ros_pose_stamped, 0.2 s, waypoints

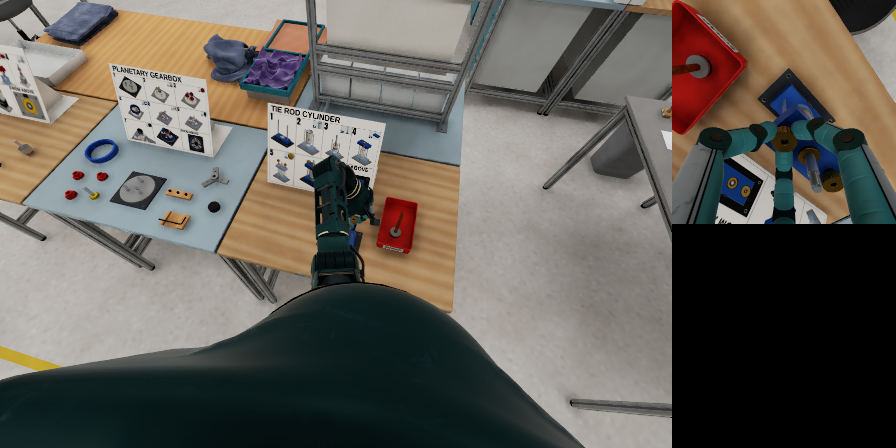R 546 56 956, 0 0 -100, -25 97 0, 18, tips 0 -16 151, 15 9 152, -16 9 151. Base. Camera 95 14 1720, 48 11 -87, 21 -98 0
pose: {position: {x: 0.5463, y: 0.0562, z: 0.9559}, orientation: {x: 0.124, y: -0.992, z: 0.002, w: 0.001}}
gripper: {position: 0.0180}
thumb: {thumb_x: 0.0000, thumb_y: -0.0164, thumb_z: 0.1511}
index: {index_x: 0.0149, index_y: 0.0086, index_z: 0.1517}
middle: {middle_x: -0.0158, middle_y: 0.0091, middle_z: 0.1513}
base: {forward: 0.0000, left: 0.0000, turn_left: 0.000}

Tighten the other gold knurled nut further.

pose: {position: {x: 0.5466, y: 0.0561, z: 0.9579}, orientation: {x: 0.066, y: -0.998, z: 0.002, w: 0.002}}
gripper: {position: 0.0324}
thumb: {thumb_x: 0.0000, thumb_y: 0.0163, thumb_z: 0.1283}
index: {index_x: -0.0260, index_y: -0.0144, index_z: 0.1128}
middle: {middle_x: 0.0240, middle_y: -0.0137, middle_z: 0.1135}
